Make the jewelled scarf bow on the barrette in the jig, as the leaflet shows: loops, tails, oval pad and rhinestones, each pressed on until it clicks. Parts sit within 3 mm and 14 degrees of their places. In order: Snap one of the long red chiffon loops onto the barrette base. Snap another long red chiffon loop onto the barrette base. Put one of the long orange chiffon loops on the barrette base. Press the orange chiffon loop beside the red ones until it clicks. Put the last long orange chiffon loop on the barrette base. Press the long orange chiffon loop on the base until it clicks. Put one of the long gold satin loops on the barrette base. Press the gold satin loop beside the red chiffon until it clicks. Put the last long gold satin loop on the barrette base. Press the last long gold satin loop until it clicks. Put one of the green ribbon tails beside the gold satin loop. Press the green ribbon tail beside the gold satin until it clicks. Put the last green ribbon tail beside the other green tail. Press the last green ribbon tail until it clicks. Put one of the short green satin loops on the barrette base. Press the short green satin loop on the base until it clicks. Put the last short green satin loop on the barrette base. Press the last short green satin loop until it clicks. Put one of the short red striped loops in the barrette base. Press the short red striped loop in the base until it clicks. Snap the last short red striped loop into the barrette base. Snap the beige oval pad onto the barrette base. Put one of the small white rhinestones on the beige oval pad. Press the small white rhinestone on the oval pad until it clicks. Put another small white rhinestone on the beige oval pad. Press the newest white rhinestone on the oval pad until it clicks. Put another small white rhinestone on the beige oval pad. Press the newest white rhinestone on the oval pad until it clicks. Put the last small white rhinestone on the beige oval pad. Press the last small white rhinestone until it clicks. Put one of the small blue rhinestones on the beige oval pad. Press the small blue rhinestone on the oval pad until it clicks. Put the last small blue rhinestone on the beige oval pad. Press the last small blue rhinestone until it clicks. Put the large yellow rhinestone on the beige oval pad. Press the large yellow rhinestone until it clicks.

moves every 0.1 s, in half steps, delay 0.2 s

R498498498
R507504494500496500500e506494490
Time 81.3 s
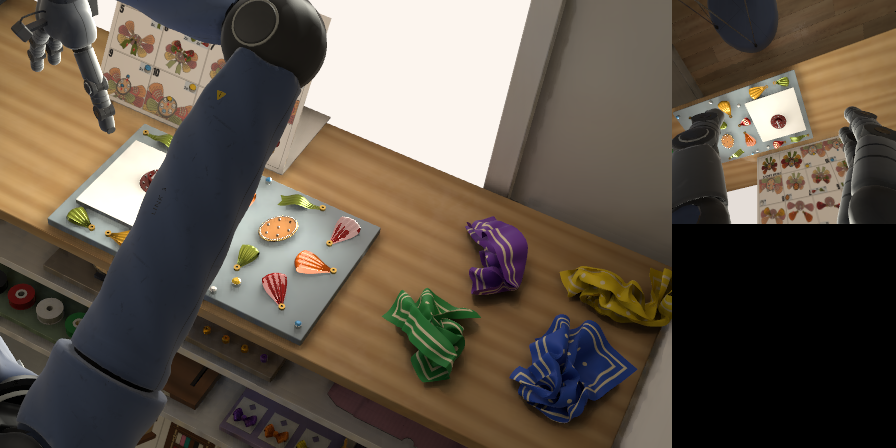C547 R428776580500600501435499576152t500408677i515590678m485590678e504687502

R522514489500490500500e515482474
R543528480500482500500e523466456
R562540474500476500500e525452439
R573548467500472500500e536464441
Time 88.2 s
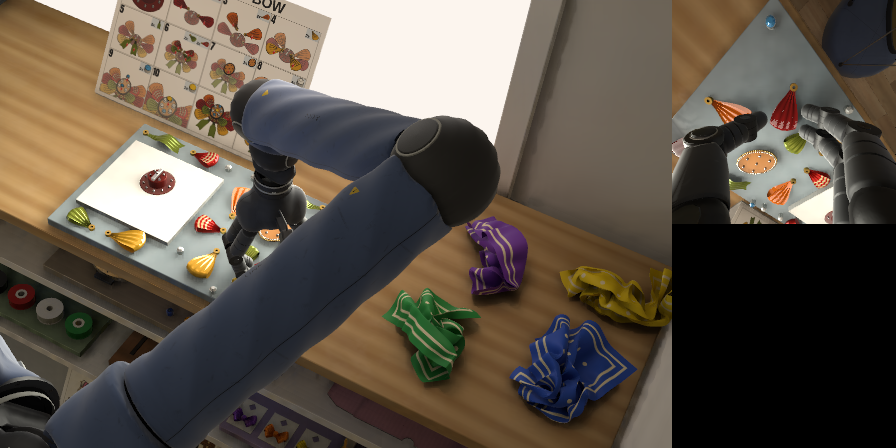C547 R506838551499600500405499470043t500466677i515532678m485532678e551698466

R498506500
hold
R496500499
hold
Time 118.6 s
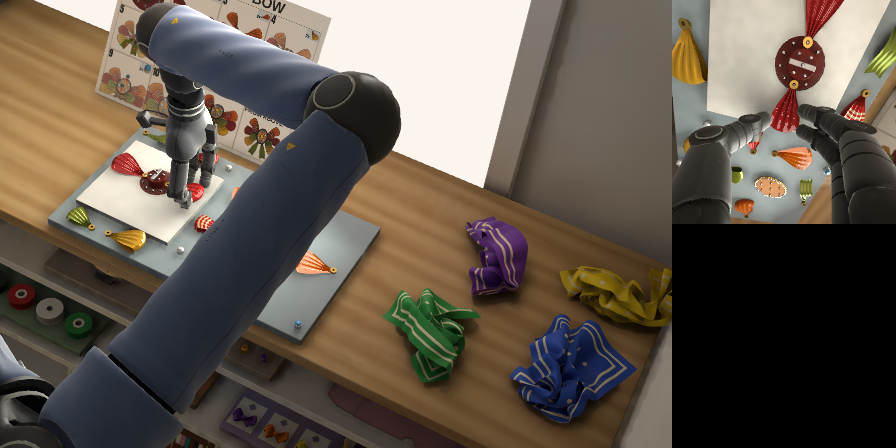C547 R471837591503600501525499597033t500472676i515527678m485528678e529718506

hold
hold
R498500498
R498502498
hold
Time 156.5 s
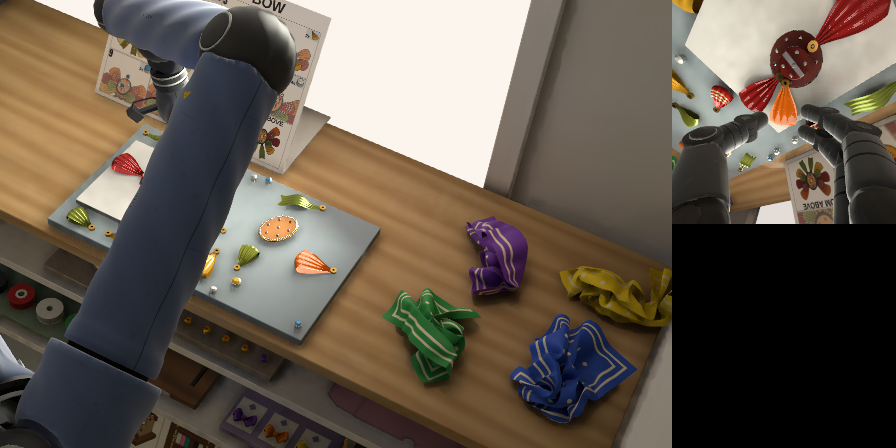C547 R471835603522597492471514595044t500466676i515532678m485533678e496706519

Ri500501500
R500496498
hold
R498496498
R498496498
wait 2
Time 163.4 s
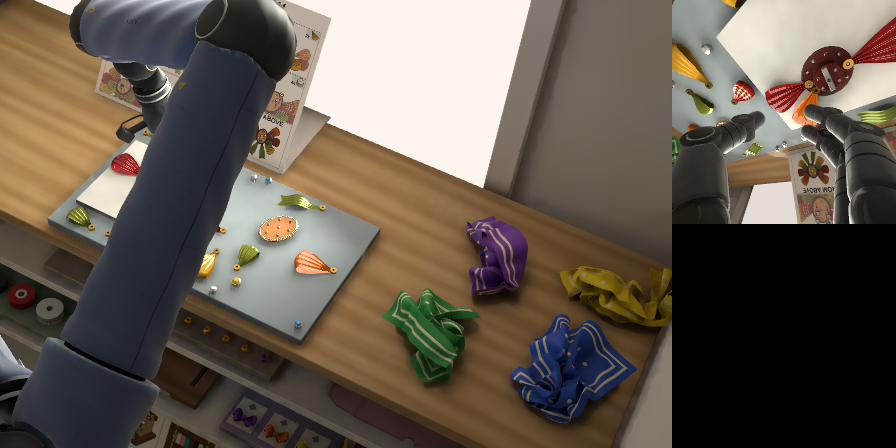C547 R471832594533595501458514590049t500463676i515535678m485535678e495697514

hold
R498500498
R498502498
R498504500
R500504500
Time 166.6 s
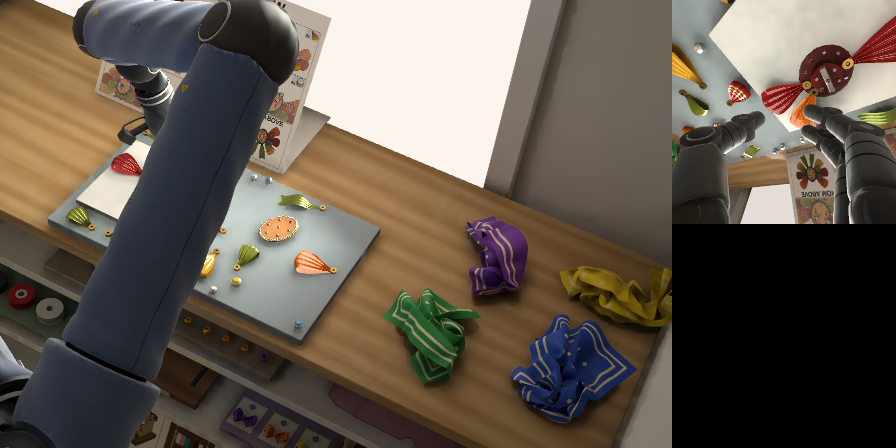C547 R471833595532595502458513590049t500463676i515535678m485535678e496698514

R498500498
R498496498
R498488498i500506501
R495480503503502503500e506490490
R491474506508502508500i500499499
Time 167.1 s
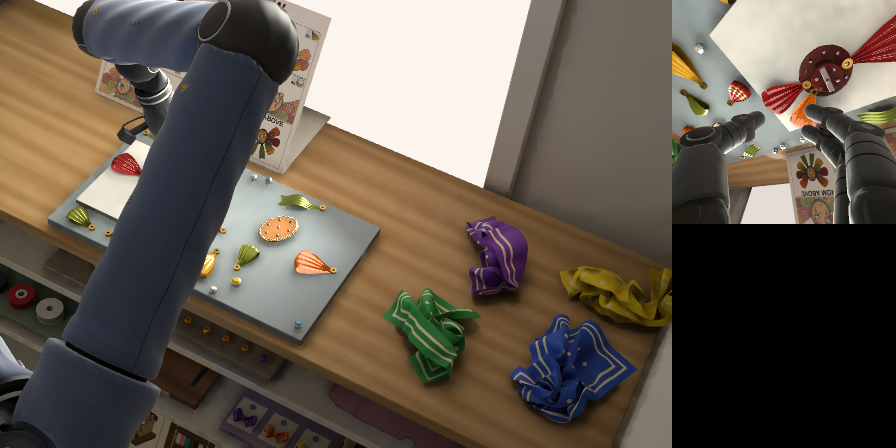C547 R471832595532595501458513590051t500463676i515539679m485535678e496698514

R488480509514502515500i500496499
R484488512517502521500i500495499
R483494514520504524500
R481494515520504524500
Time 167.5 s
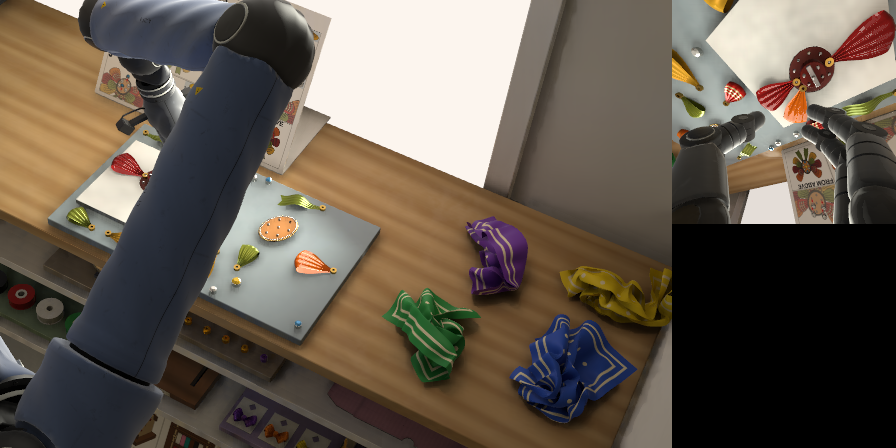C547 R468829598522597509458501591051t500463676i515538678m485535678e505697509

R479494515520502524500
R479494515520502524500e575530469
R481496515520502524500
R481496515520504524500
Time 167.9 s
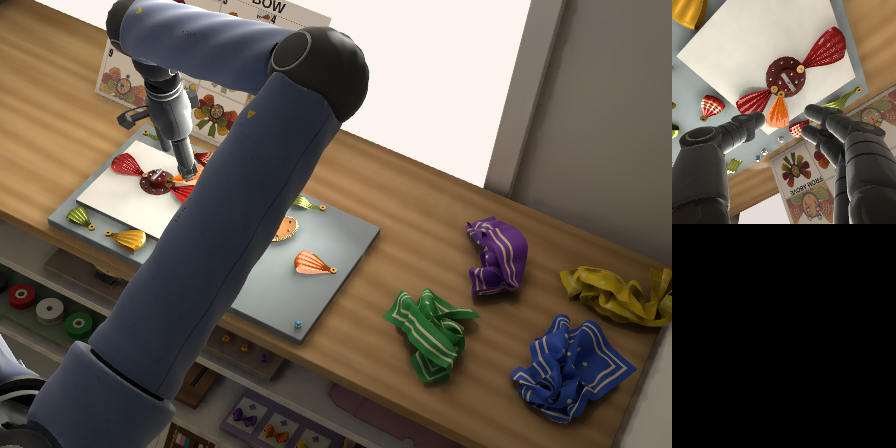C547 R464828602506597523462481591050t500463676i515536678m485535678e520702503

R481500517520504524500
R481504515519502522500e564548473
R488510509512500516500
R493516504506500507500
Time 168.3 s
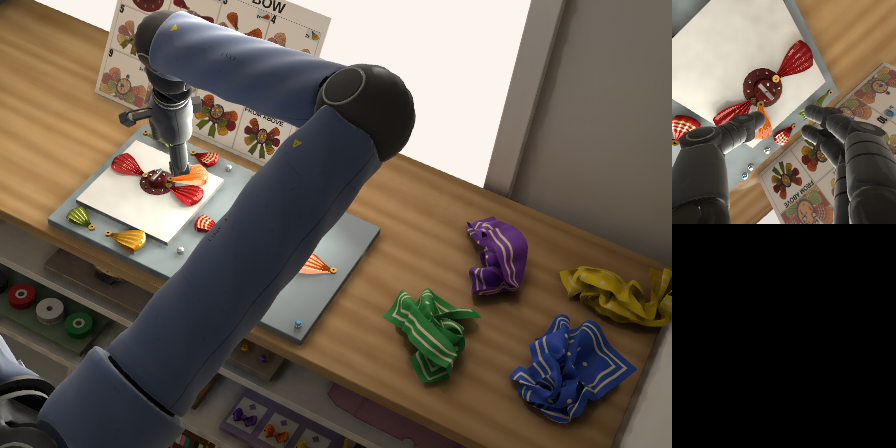C547 R460828606491593536469462587050t500463676i515536678m485535678e534710497

R497514503
R496510501
R498504500
hold
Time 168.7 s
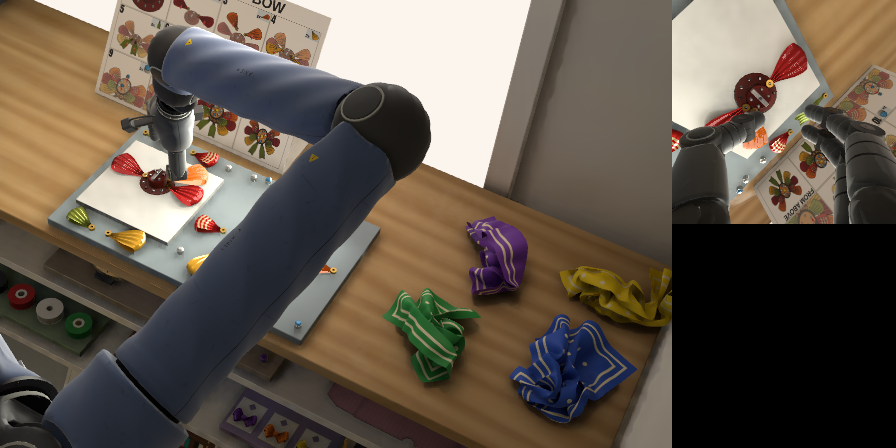C547 R459831606488591539471459587050t500463676i515536678m485535678e537714497

hold
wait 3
R496500501
hold
hold
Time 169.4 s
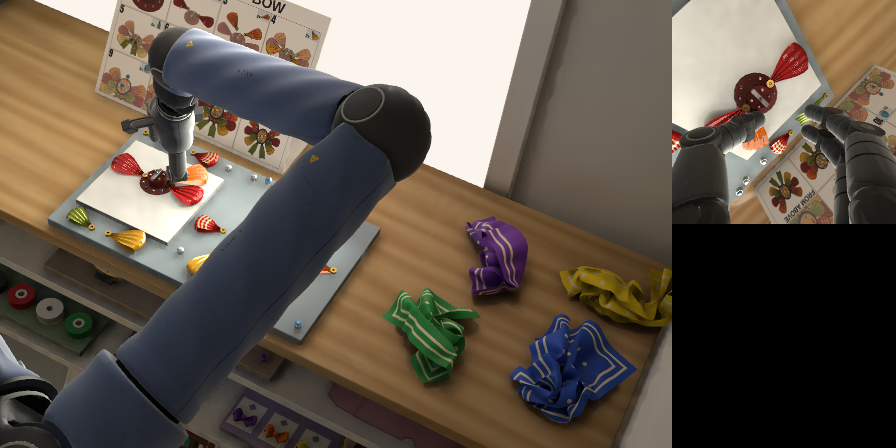C547 R459831607488591539471459586050t500463676i515536678m485535678e537714497

hold
R498500500
R500502500
R500504500
hold
R498502500t500499501
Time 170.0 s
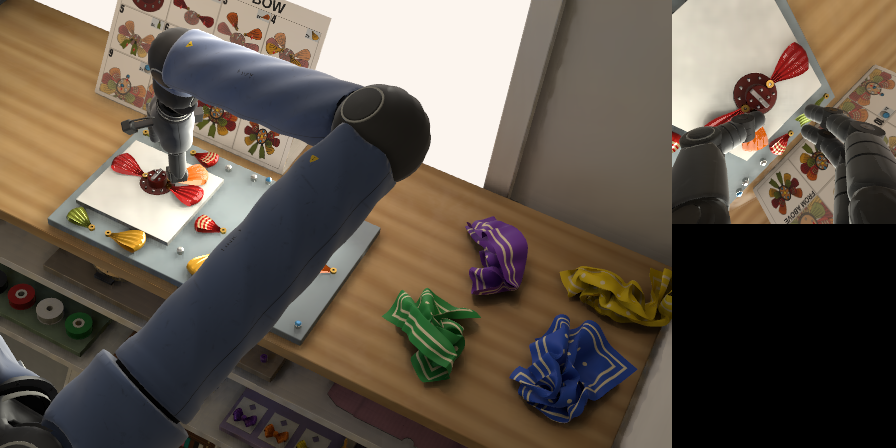C547 R459832607488591539470459586049t500464676i515536678m485535678e537715497

R498504500t500498501
hold
Rt500497501
Rt500496501
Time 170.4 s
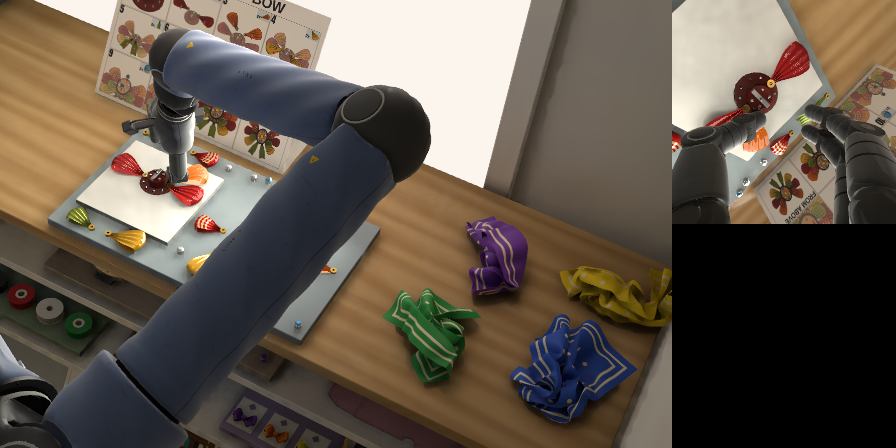C547 R459832607488591538471460587048t500465676i515536678m485535678e537715497

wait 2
Rt500495502
R497502503
R497502505t500494502
R497504505t500495501
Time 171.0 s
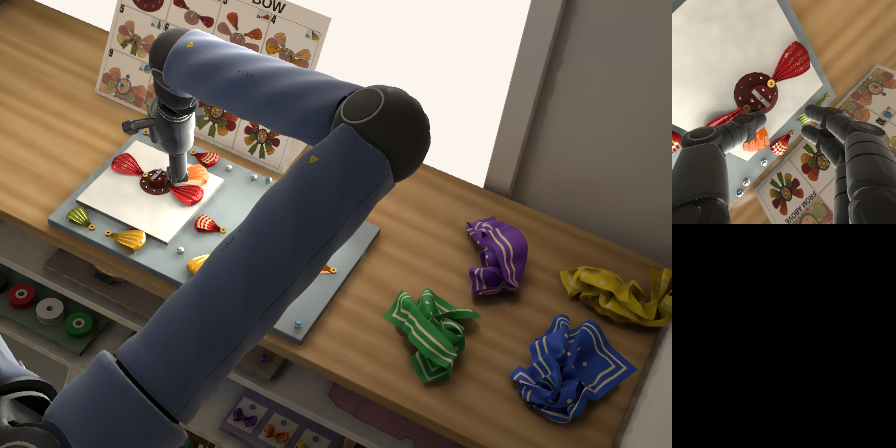C547 R459832607488592538471460587048t500465676i515536678m485535678e537715497

R499506504
hold
R498506502
hold
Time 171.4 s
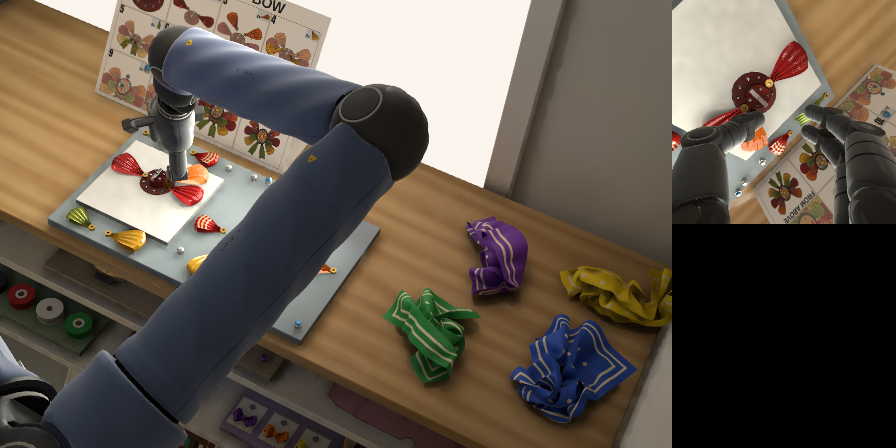C547 R459832607488592538471460587050t500463677i515536678m485535678e536715498

Rt500495501
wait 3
R498500500
R498496500
R499494496
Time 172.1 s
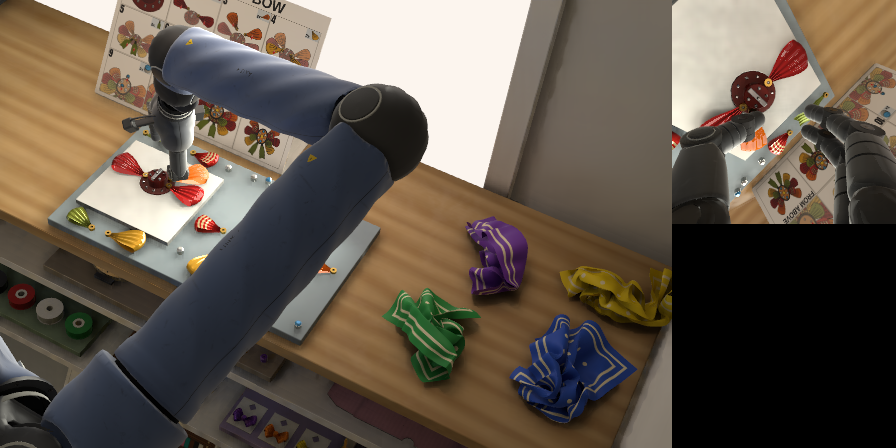C547 R459832608488592538471460587050t500463677i515536678m485535678e536715498

R498496492
R498498492t500499500
R497502495
R498504498t500501499
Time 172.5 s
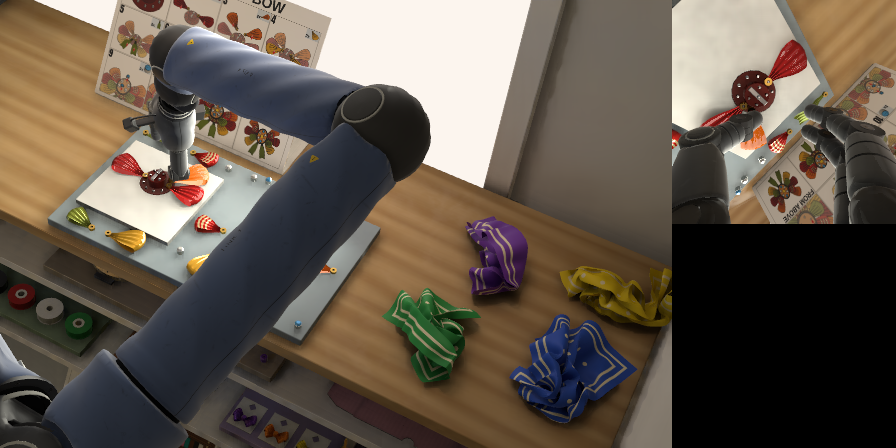C547 R459831607488591539470460587054t500459678i515536678m485535678e537715497

R498506500t500502499
R498506500e502504502
R498506500t500501500
hold
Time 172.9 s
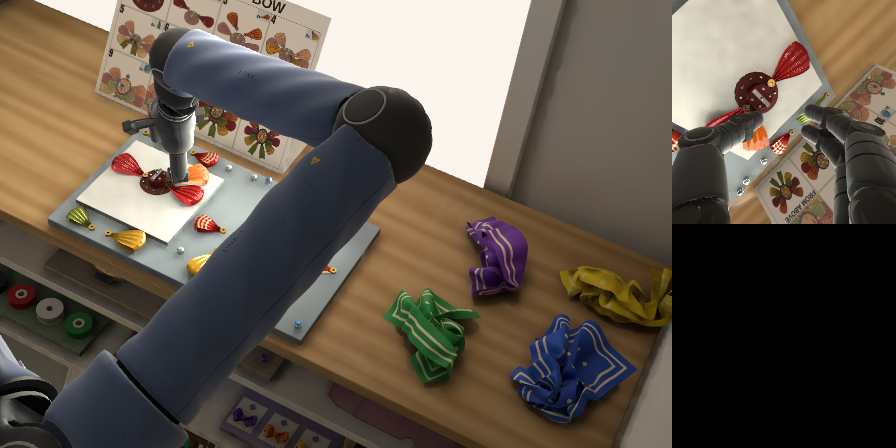C547 R460832606488591538470460587051t500462676i515536678m485535678e537715497

Rt500500501
hold
Rt500499501
hold
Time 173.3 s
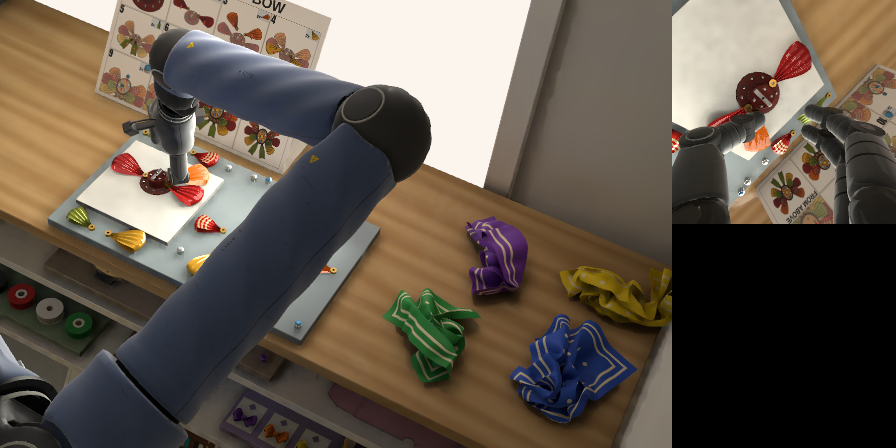C547 R460832606488592538470460587049t500464676i515536678m485535678e537714497

Rt500498501
Rt500497501
hold
R497502505
R497502507
R497502507
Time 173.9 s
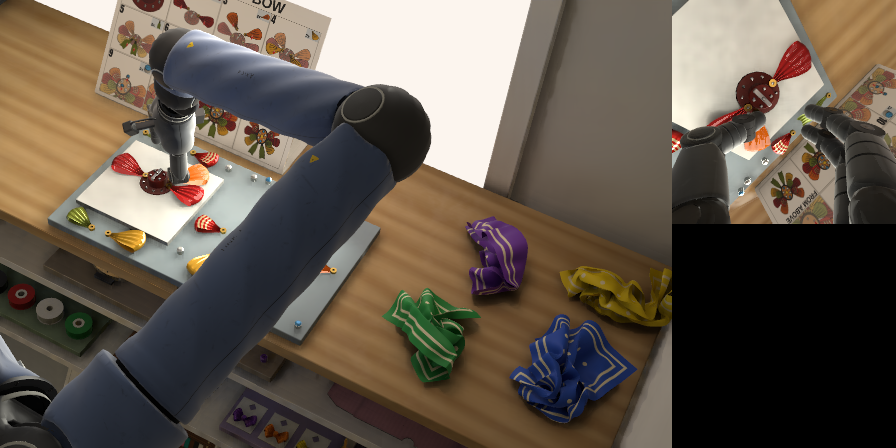C547 R460832606488592538470460587049t500464676i515536678m485535678e537714497

Rt500498502
R497504505t500498501
R497504505t500498501
R497504505
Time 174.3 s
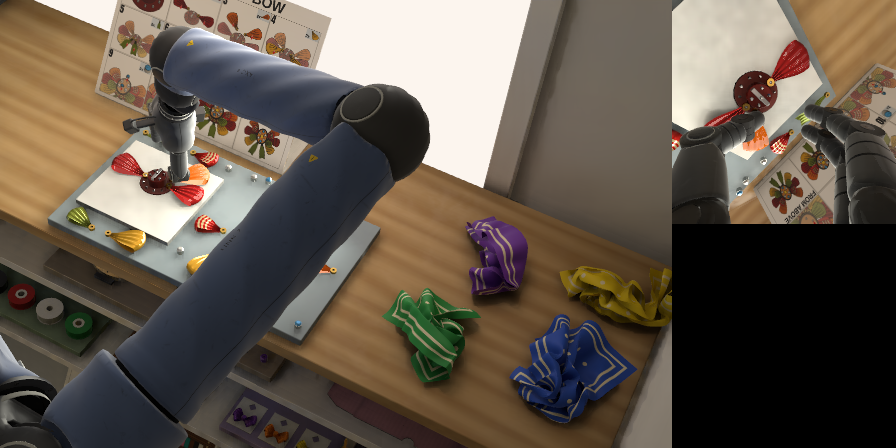C547 R460832607488592538471460587051t500463677i515536678m485535678e536714498

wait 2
Rt500500501
hold
Rt500501500
hold
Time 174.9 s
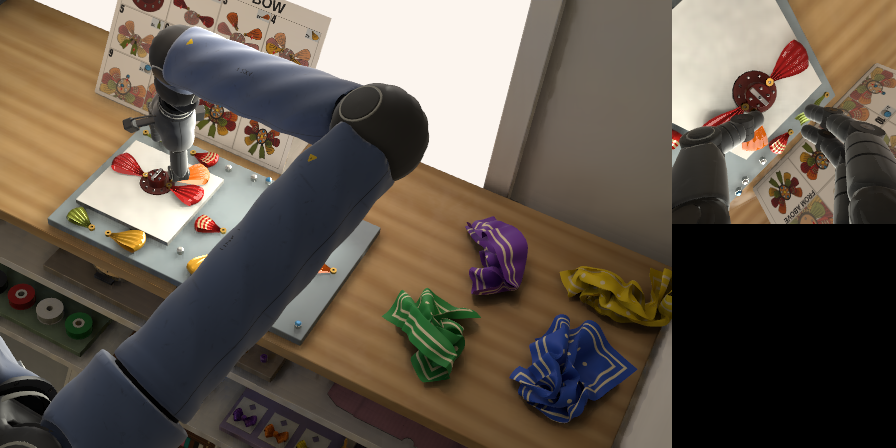C547 R460832607488592538471460587051t500462677i515536678m485535678e536714498

hold
R497496503
R498484498
R503480497495494497500
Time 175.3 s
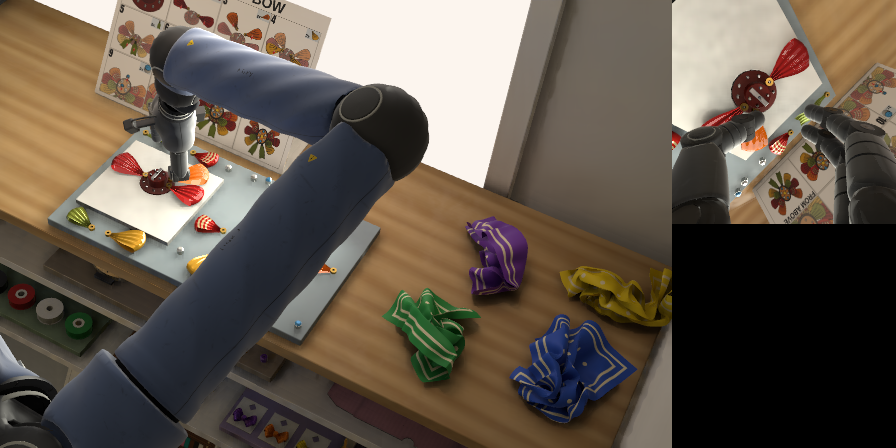C547 R460833608488592538471460587050t500463677i515536678m485535678e536715498

R511482495486488493500
R518492498481484490500e467476516
R522502499479482488500
R524504499477480489500
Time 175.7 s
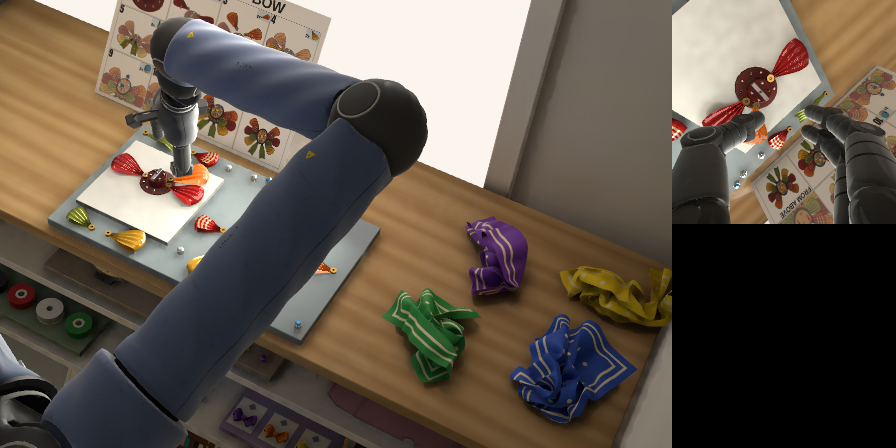C547 R462829607489594532464466587050t500463677i515536678m485535678e533710499

R524506497475480489500
R526504496477482487500
R524504497479482486500e434480535
R518508496481486490500
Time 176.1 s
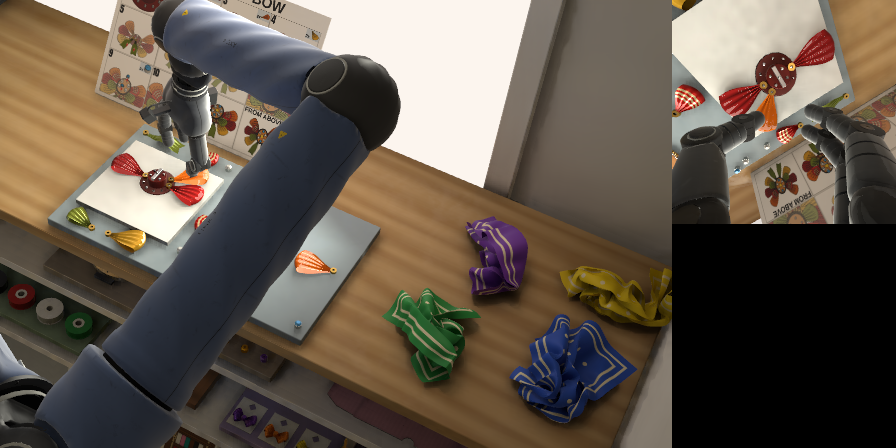C547 R468831606493599514449484585050t500463677i515536678m485535678e522706504

R512510497486490493500
R508510498493494495500
R502506498
R500502498
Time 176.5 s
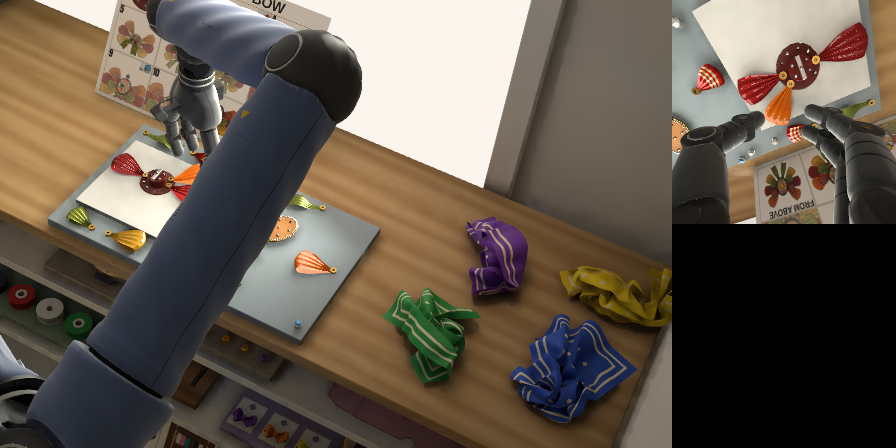C547 R472833605498600502441498580050t500463677i515536678m485535678e514705509

hold
hold
hold
R500498500495502497500
R502496500490502494500
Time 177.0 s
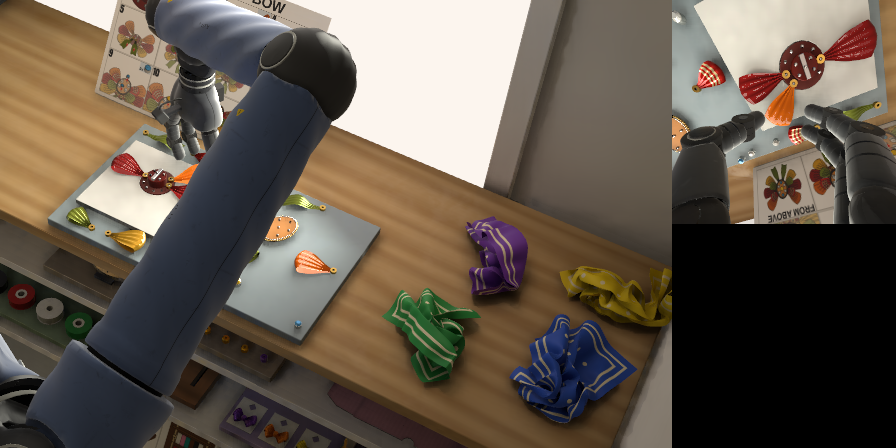C547 R472834605499600501440498580050t500463677i515536678m485535678e514705509

R500494502483504489500
R503494503477506487500
R501492504474506485500
R503492503474506485500e419550561
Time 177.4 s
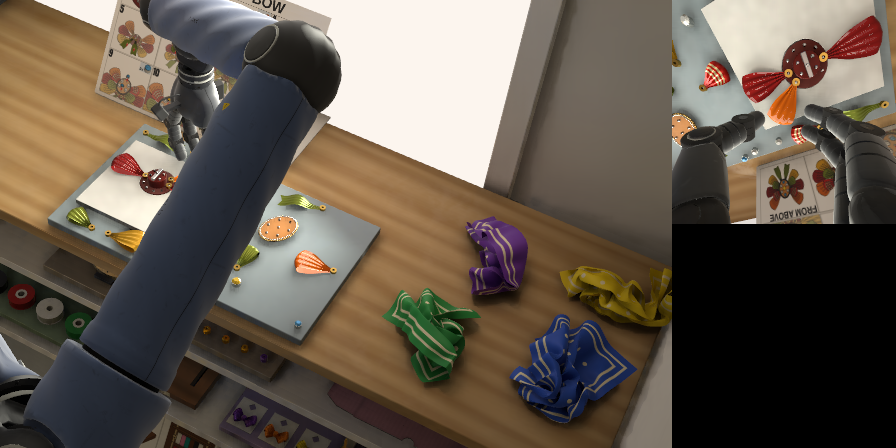C547 R473833605504600492442508581050t500463677i515536678m485535678e502705516

R502496500479504488500e472592558
R501502496488502494500e498578537
hold
hold
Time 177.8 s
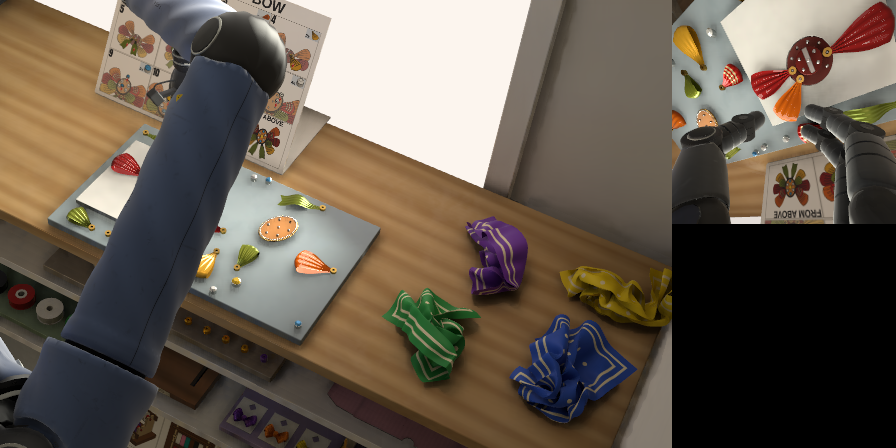C547 R474833606511597476447526581050t500463677i515536678m485535678e494717525

R497496497500500498500
hold
hold
hold
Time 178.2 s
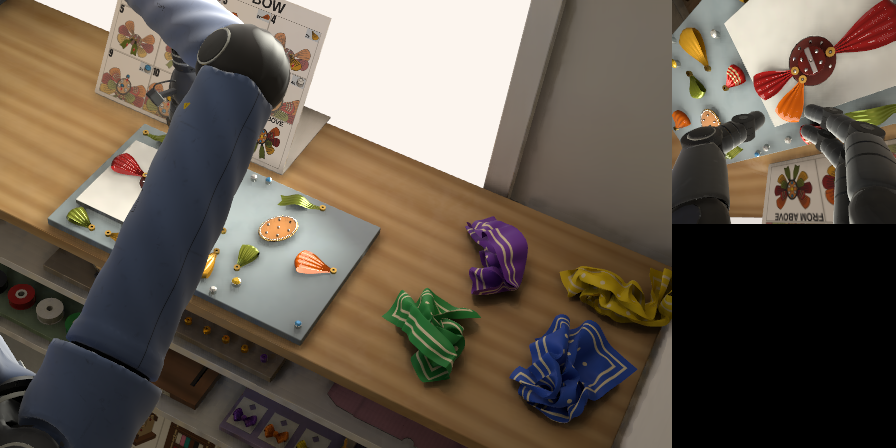C547 R474833605512596475447527580050t500463677i515536678m485535678e493717526

R501496496
R503496495
hold
hold
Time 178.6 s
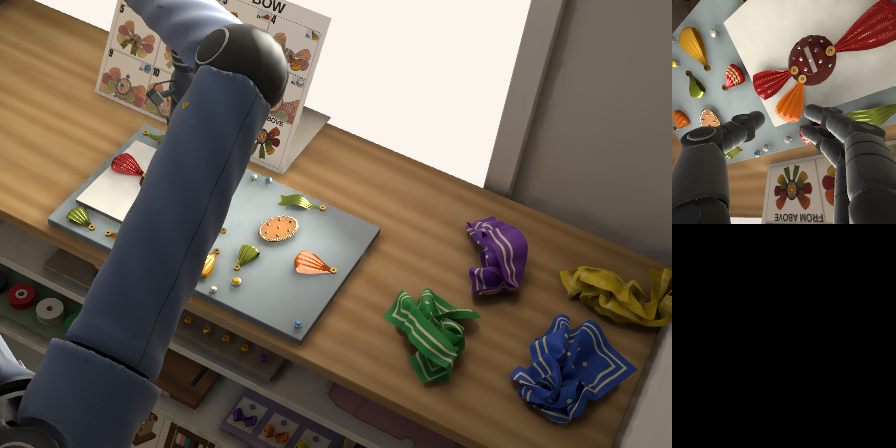C547 R474833605512596475447527580050t500463677i515536678m485535678e494717525

hold
R497488497502500500500
R497478495504502501500e508478490
R499474494508502500500
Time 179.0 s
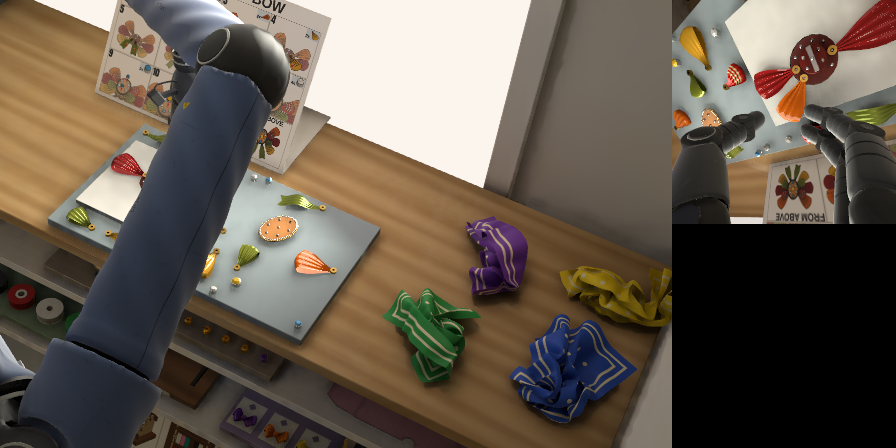C547 R474832605512596476447527581050t500463677i515536678m485535678e494717525

R499474494509502502500e518468478
R497478495507502503500
R497482497504500501500e501478487
hold
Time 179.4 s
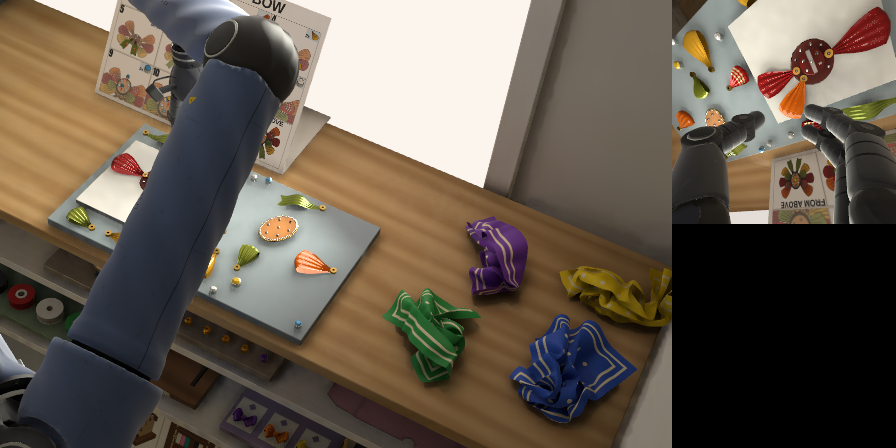C547 R474827604511597481448522583050t500463677i515536678m485535678e497710521

hold
hold
hold
R502496498
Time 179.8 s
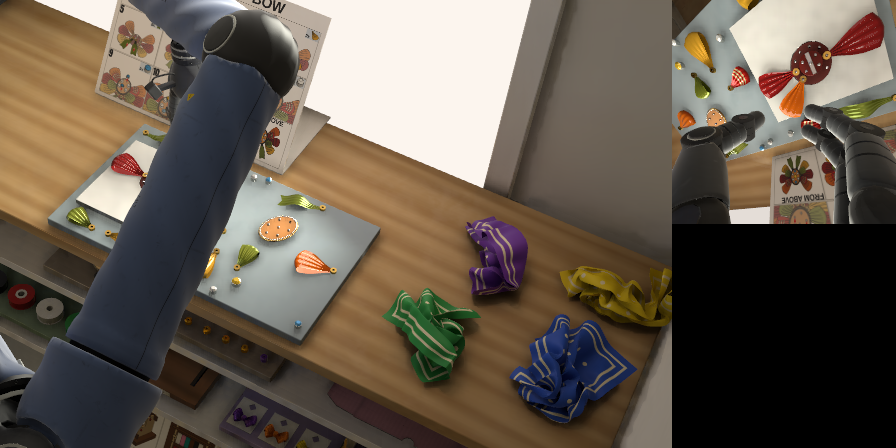C547 R474827604511598481448521583050t500463677i515536678m485535678e497708520

R503496495500502500500 B500500501
R507498494 B500500503
R512498491500502500500 B500500505
R516498490500502500500 B500500508
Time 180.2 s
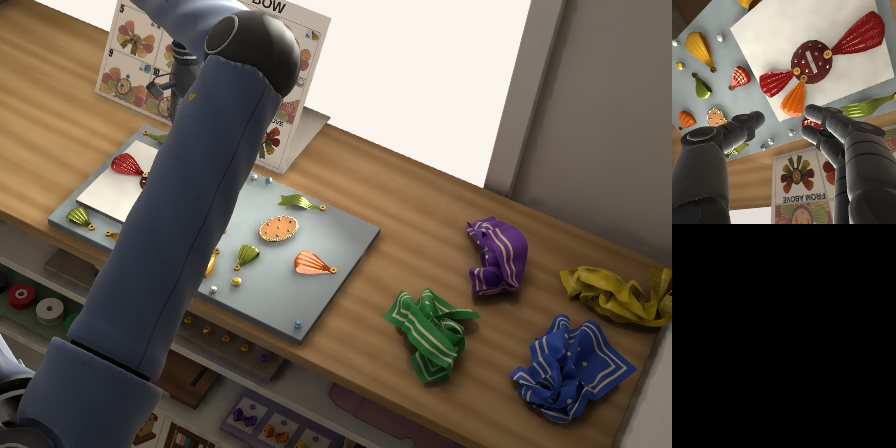C547 R474826604511598481448521583050t500463677i515536678m485535678e497708520

R520498487500504500500 B500500510
R525498484500506500500 B500500512
R531496483500506500500 B500500513
R535498482500506500500 B500500515
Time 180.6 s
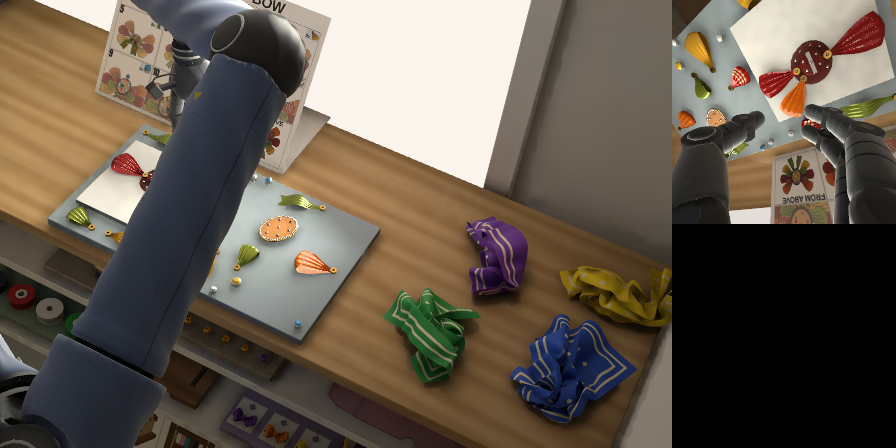C547 R474827604510598481448521583050t500463677i515536678m485535678e500708521

R538498479500506500500e529496483 B500500517
R542498478500508500500 B500500519
R544496478500508498500 B500500520
R548496475500508500500 B500500521
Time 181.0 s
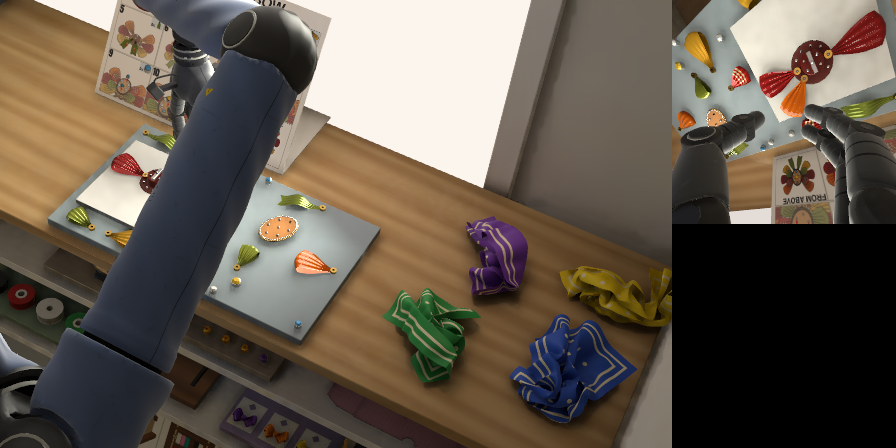C547 R474827604510598481448521583050t500463677i515536678m485535678e502707522

R549498473500508500500 B500500522
R551498472500510500500 B500500523
R551498472500510500500 B500500524
R554496474500510500500e542496476 B500500524
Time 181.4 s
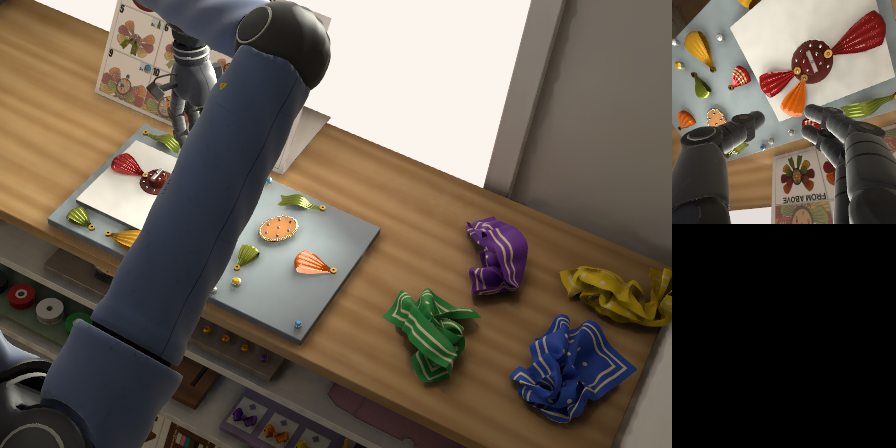C547 R474827604510598482448521583050t500463677i515536678m485535678e507706524

R552498474500508498500 B500500524
R551496472500508498500 B500500524
R553498472500510500500 B500500524
R554498474500510500500 B500500523
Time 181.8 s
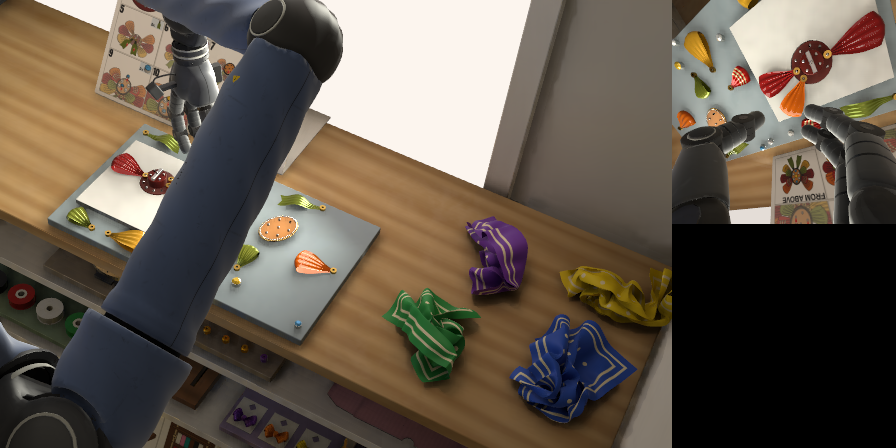C547 R474826604511598482448521583050t500463677i515536678m485535678e511705527

R550498475500510500500 B500500523
R546498475500508500500 B500500522
R544498476500508498500e533498480 B500500521
R542498478498508498500 B500500519
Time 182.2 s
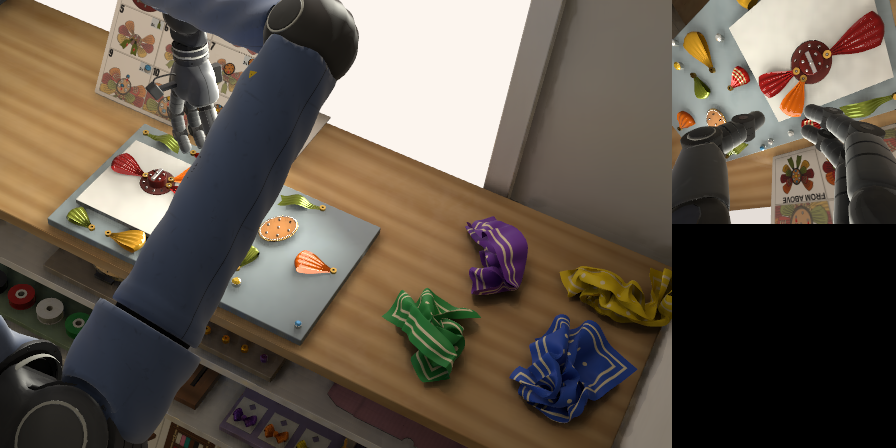C547 R474827604510598482448520583050t500463677i515536678m485535678e515705529

R538496479498508500500 B500500518
R535496482500506500500 B500500517
R531498483500506500500 B500500515
R526498486 B500500513
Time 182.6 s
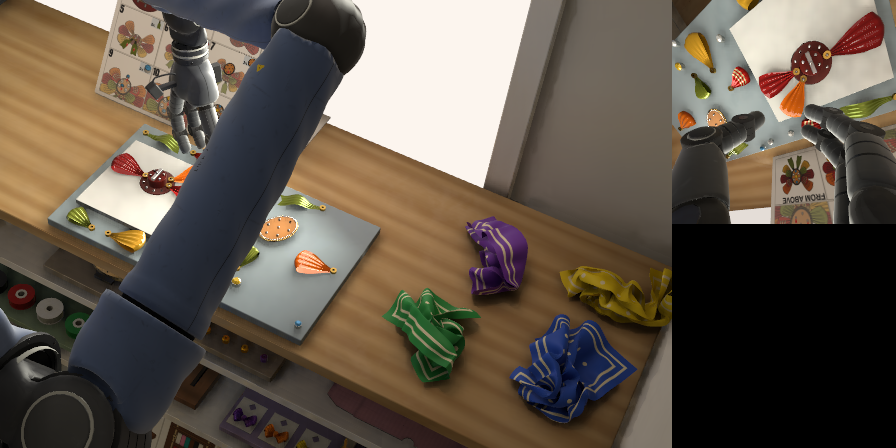C547 R474826604510598482448521583050t500463677i515536678m485535678e518705531

R522498489500504500500 B500500511
R518498490 B500500509
R512498491500502498500 B500500507
R507496494500502498500e500498498 B500500505
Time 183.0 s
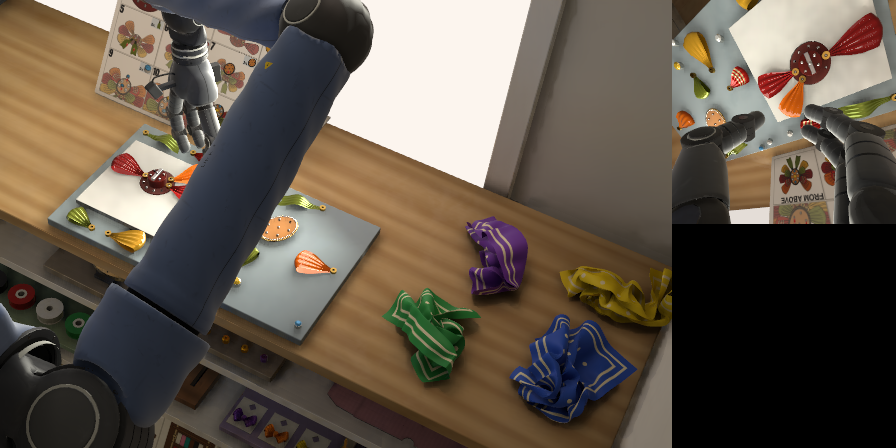C547 R474827604510598482448521583050t500463677i515536678m485535678e520705532

R502496498
hold
hold
R498502500500500498500e485498507
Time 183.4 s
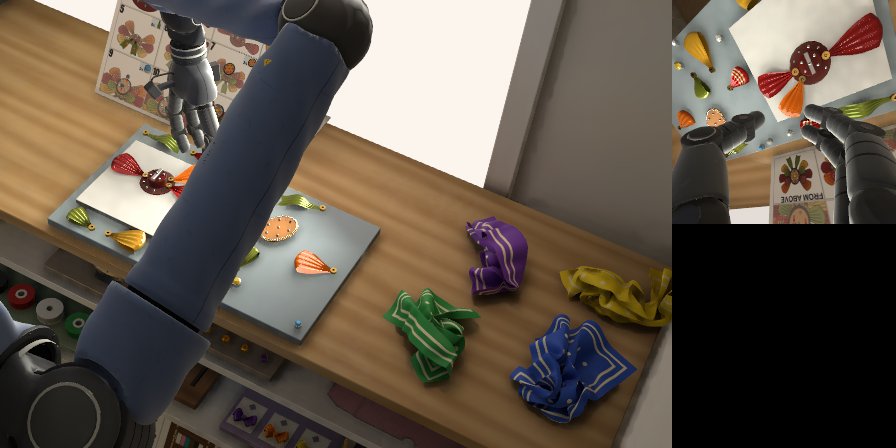C547 R473826605511598482448521583050t500463677i515536678m485535678e519704533

R498508500497500495500e468494513
R496514501494500491500e451494521
R497520503493500489500e444496527
R498520502494500491500e450498523
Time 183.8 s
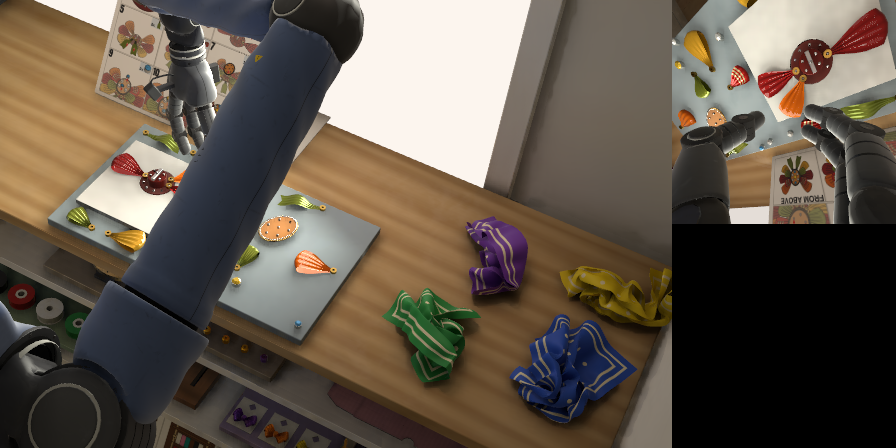C547 R474828605514597479449525582050t500463677i515536678m485535678e513703535

R500518500496498493500e459500519
R500518498e472500512
R498514498500500498500e481500508
R500508498
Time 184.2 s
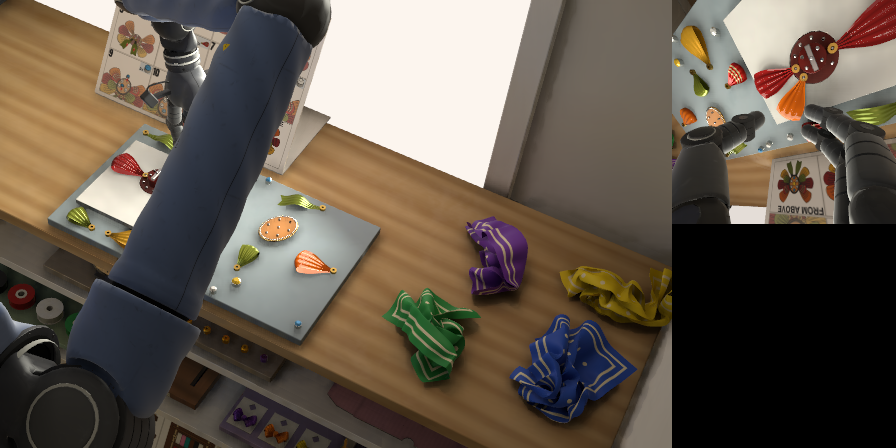C547 R474833605519595476449531581050t500463677i515536678m485535678e504701538

R498504500
hold
hold
R498498498
